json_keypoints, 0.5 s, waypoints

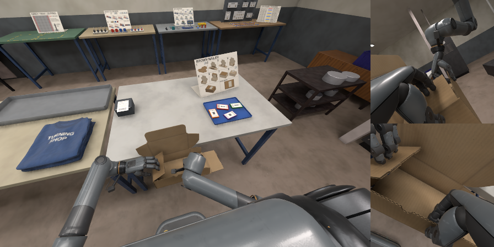R 352 -89 769, -33 8 -94, 94 -11 -34, 0, tips 16 35 122, 24 48 123, 6 51 123, -13 53 119. L 403 87 799, -12 -61 -79, -12 79 -59, 51, tips 17 -13 124, 27 -82 125, 6 -81 125, -16 -81 121. Base. Head -14 49. Camera 125 -19 1459, 64 -16 -75, -25 -97 0
{"right": {"points": [391.7, -98.8, 881.6, 343.1, -87.8, 772.0, 361.8, -90.0, 765.3], "thumb": [15.8, 35.5, 122.5], "index": [23.6, 48.1, 123.3], "middle": [5.6, 51.4, 123.3], "ring": [-13.1, 52.6, 119.2]}, "left": {"points": [417.2, 159.7, 893.6, 398.9, 115.2, 778.0, 407.7, 58.5, 820.4], "thumb": [17.0, -13.4, 123.8], "index": [26.7, -82.0, 125.1], "middle": [5.6, -80.7, 125.0], "ring": [-15.6, -80.8, 121.1]}, "base": [0.0, 0.0, 0.000], "head": [-0.251, 0.852]}

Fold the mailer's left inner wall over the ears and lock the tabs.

{"right": {"points": [392.7, -99.3, 883.0, 344.5, -86.7, 773.4, 363.2, -88.9, 766.7], "thumb": [22.1, 65.3, 108.4], "index": [21.5, 25.7, 109.1], "middle": [5.6, 48.2, 121.8], "ring": [-13.1, 50.4, 118.4]}, "left": {"points": [417.4, 161.1, 882.8, 397.1, 118.3, 763.5, 409.2, 49.0, 820.9], "thumb": [17.0, -4.1, 123.7], "index": [27.0, -90.0, 125.4], "middle": [5.6, -91.4, 124.8], "ring": [-16.2, -90.1, 121.0]}, "base": [-0.3, 0.0, 0.000], "head": [-0.252, 0.852]}
